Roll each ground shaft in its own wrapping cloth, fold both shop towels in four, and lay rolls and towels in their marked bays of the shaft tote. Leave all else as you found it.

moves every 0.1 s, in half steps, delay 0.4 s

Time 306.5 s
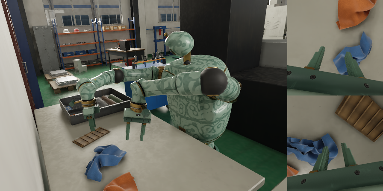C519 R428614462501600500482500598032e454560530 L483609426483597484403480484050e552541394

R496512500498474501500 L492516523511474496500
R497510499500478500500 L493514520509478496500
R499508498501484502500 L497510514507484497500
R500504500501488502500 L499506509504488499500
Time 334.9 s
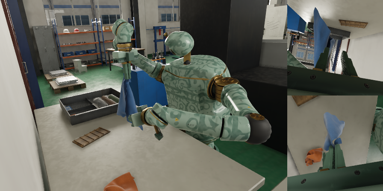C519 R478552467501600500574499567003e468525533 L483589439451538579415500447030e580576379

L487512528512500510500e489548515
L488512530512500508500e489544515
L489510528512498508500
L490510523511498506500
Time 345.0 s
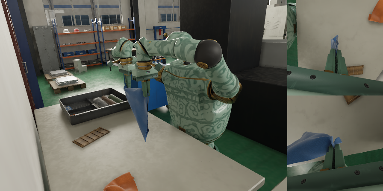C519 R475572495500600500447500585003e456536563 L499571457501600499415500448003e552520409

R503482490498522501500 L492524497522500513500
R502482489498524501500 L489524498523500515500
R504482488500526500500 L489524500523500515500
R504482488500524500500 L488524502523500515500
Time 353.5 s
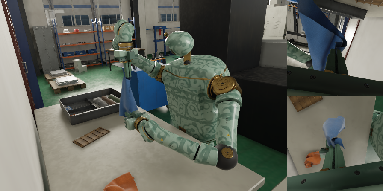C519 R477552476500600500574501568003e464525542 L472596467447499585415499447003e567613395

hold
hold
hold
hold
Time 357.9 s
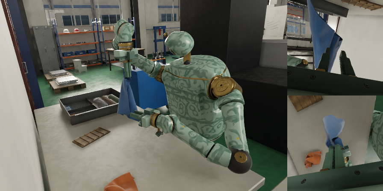C519 R477552477500600500574501568003e464525542 L480597468423501563437500423024e580618395

L501500502500500500496
L495500504
L490500506
L487502509
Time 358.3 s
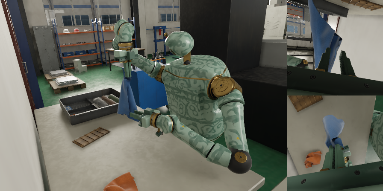C519 R477552477500600500574501568003e464525542 L480597468423501563437500423024e580618395

L487502509
L487502509
L486502508
L486502508
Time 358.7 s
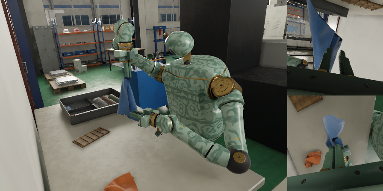C519 R477552477500600500574501568003e464525542 L479597469423501563437500423020e579618396

L487500509
hold
hold
hold
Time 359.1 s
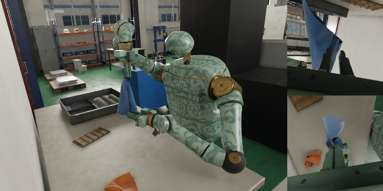C519 R477552477500600500574501568003e464525542 L475597471423501563437500423020e575619398

L500498500498500501480
hold
hold
hold
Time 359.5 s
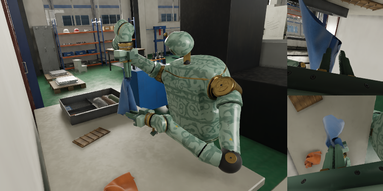C519 R477552477500600500574501568003e464525542 L474598472423501563437500423020e573620399

hold
hold
hold
hold
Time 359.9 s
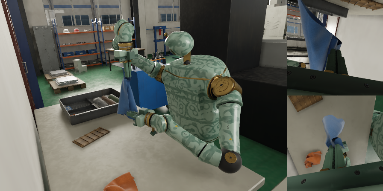C519 R477552477500600500574501568003e464525542 L473597472423501563437499423002e573620399

R501500502500498500500 L506498498499500496500
R501500504500492500500 L509498495495502493500
R500500506500488500500 L513496489492506490500
R501500508500486500500 L515494488489508489500
R500502511500484500500 L518494486486508486500
R500502511500482500500 L520492484485508484500
R498502511502480499500 L520492484486510482500
R500504511502480499500 L518492486487510483500
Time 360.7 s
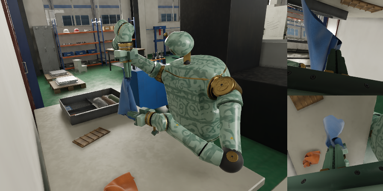C519 R477552477500600500570501571003e464525542 L475597470424506564435499424002e573616396

R500504511500482500500 L518492486485510484500
R499504509500482500500 L518492486483510485500
R499504509500482500500 L517490487483510485500
R500506511500480500500 L517490487484510487500
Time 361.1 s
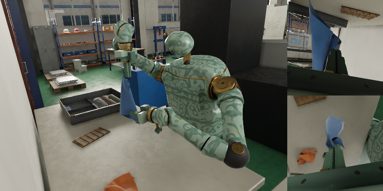C519 R477552479500600500560500580003e463525544 L479596467429521568431500428002e573604388

R500506511500480500500 L517490489484510487500
R499506509500480500500 L517490489483510485500
R499506509500482500500 L515490490483508485500
R500506511500482500500 L515490490482508488500
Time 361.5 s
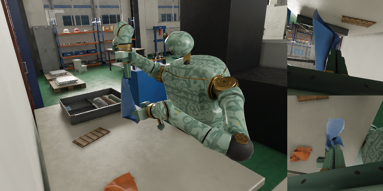C519 R477554481500600500549500587003e463526546 L482594464437536569426500433002e573594384

R500506511500482500500 L515488490482510488500
R500506511500480500500 L515488490482510488500
R500508511500480500500 L514488492482510488500
R500508511500482500500 L512488493482508488500
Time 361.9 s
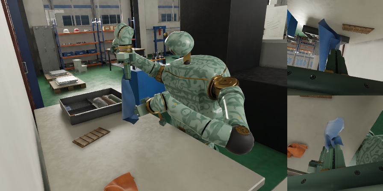C519 R476555483500600500536500593003e462527548 L485592462446550568422500438002e571586382

R500508511500482500500 L512486493482508486500
R500508511500480500500 L514486492482506486500
R498508511500480500500 L514484492482504488500
R500510511500480500500 L515484494482502488500
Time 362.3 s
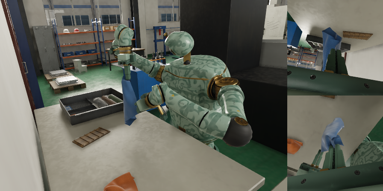C519 R476557485500600500523500597003e461528551 L488590459455562564418499443002e568578382

R500510511500480500500 L515484494480502486500
R500510511500480500500 L513484495480500486500
R500510511500480500500 L511484496480500488500
R500512511500480500500 L512482498480500488500
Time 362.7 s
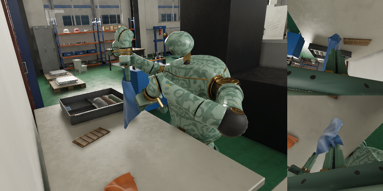C519 R476559487500600500509500600003e460529553 L491587458464574557415500447002e564570382

R500512511500480500500 L513482499480500486500
R498512511500480500500 L511482500480500486500
R498512511500480500500 L509482501480500488500
R500512511500478500500 L511480500480500488500
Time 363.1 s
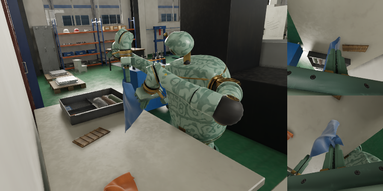C519 R476561489500600500494500600003e459530555 L493584456471584546415500447002e561560384

R500512511500478500500 L510480498480500486500
R500512511500480500500 L510480498480502486500
R500514511500480500500 L509482501480502488500
R500514511500480500500 L509482501480500488500
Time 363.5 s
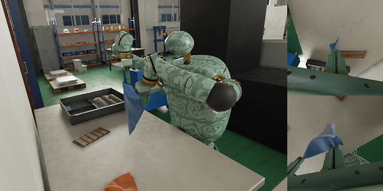C519 R475564491500600500480500598003e458532558 L496581456479592533415500447002e557550388

R500514511500480500500 L508480503480500488500
R500512511500480500500 L507480506480500488500
R499512509500482500500 L505482507483500489500
R499510509500484500500 L505484507486500491500
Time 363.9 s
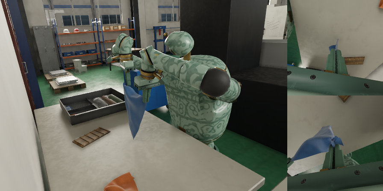C519 R475567493500600500465500594003e457533560 L497577456488597520415501447002e553540394

R500508506500488500500 L502488506488500492500
R501504504500492500500 L501490504492500495500
R501502502
hold
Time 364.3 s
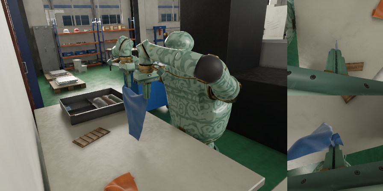C519 R475570495500600500452500588002e456535562 L499573457497600506415500447002e550531401

hold
hold
hold
hold
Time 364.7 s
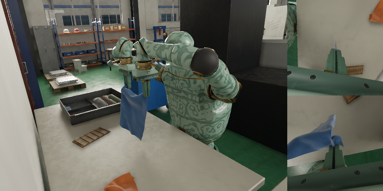C519 R475571496500600500446500584002e456536563 L499571458501600500415501447002e549527405

hold
hold
hold
hold
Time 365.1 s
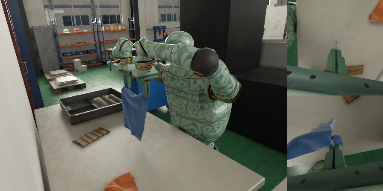C519 R475572496500600500447500585002e456536564 L499571457501600500415501447002e549527405

hold
hold
hold
hold
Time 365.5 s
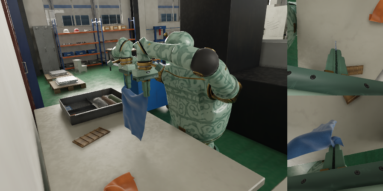C519 R475572496500600500447500585002e456536563 L499571457501600500415501447002e549527405

hold
hold
hold
hold
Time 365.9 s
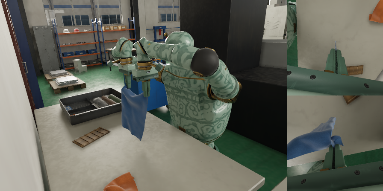C519 R475572496500600500447500585002e456536563 L499571457501600500415501447002e549527405

hold
hold
hold
hold
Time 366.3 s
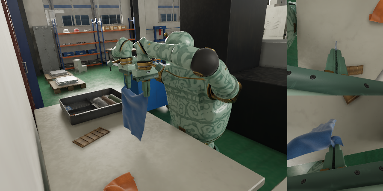C519 R475572496500600500447500585002e456536563 L499571457501600500415501447002e549527405

hold
hold
hold
hold
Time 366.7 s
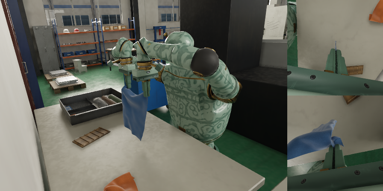C519 R475572496500600500447500585002e456536563 L499571457501600500415501447002e549527405

hold
hold
hold
hold
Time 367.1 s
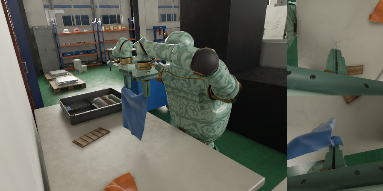C519 R475572496500600500447500585002e456536563 L499571457501600500415501447002e549527405

hold
hold
hold
hold
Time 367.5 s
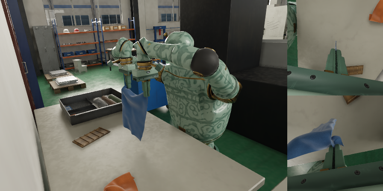C519 R475572496500600500447500585002e456536563 L499571457501600500415501447002e549527405

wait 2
R503502501501500497500 L501498502
R505506502504500494500 L501498504503500501500
R506510504507500491500 L503498503
R508514503508500488500 L503496503503500503500
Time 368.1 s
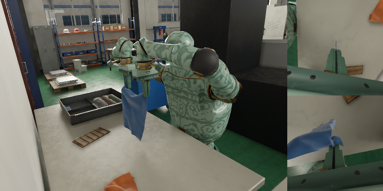C519 R475572496500600500447500585002e456536563 L499571457501600500415501447002e549527405

R508516505508500486500 L503494503505500502500
R508516505509498484500 L503496503505502502500
R508516505509498484500 L503496503505502502500
R508516505511500485500 L501496504505500502500
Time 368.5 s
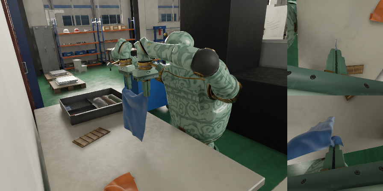C519 R476573497505600504447500585002e456537563 L499571458500600501415501447002e549527405

R511516506511500485500 L504496505505500502500
R511516506509500484500 L504496505504500505500
R508516505509500484500 L504496505504500505500
R508514505509500486500 L501494504505500502500
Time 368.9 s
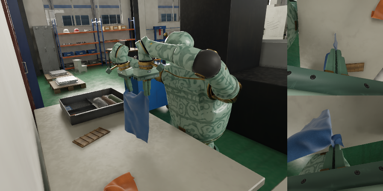C519 R477577497516598510446500584002e454540561 L499570458498600505415501447002e550528404

R508512503510500488500 L503496503505502502500
R508510503508500488500 L503496503
R506508504505500492500 L503496503503500501500
R503506503504500494500 L501496504503500501500
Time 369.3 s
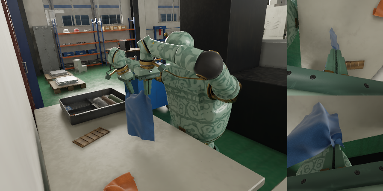C519 R479580499528594517446500584002e453543560 L500569459495600508415500447002e551529402

hold
hold
hold
hold
